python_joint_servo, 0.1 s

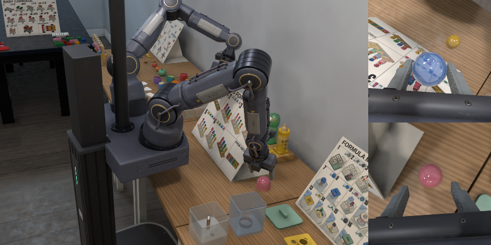R joints 54 40 16 122 2 -3 -76, 388 -339 86, 39 20 -90, 44 -90 0, 69. L joints 3 51 36 87 -25 79 -117, 417 32 265, -41 -14 -90, -33 94 0, 56. Torso joints 594. Base. Camera -496 -1266 954, 44 76 -47, 87 -49 3
right.servo_j([0.945, 0.691, 0.287, 2.133, 0.034, -0.046, -1.322])
right.gripper.move(0.069)
left.servo_j([0.060, 0.884, 0.626, 1.513, -0.443, 1.378, -2.042])
left.gripper.move(0.056)
torso.move(0.594)
base.move(0.000, 0.000, 0.000)

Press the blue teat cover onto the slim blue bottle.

right.servo_j([0.941, 0.704, 0.284, 2.125, 0.032, -0.052, -1.322])
left.servo_j([0.058, 0.877, 0.629, 1.504, -0.435, 1.390, -2.037])
left.gripper.move(0.046)
